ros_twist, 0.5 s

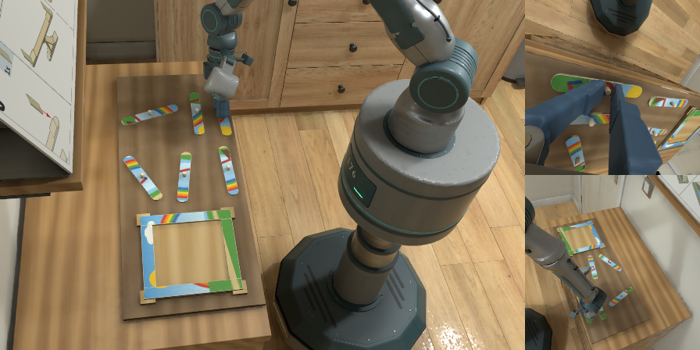R 426 -276 30, 5 34 -94, 12 93 34, 14. Camera 800 729 1143, -29 -55 -78, -94 34 10

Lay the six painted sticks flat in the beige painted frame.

twist: {linear: {x: 0.000, y: -0.002, z: -0.005}, angular: {x: 0.00, y: 0.00, z: 0.00}}
gripper: {position: 0.014}
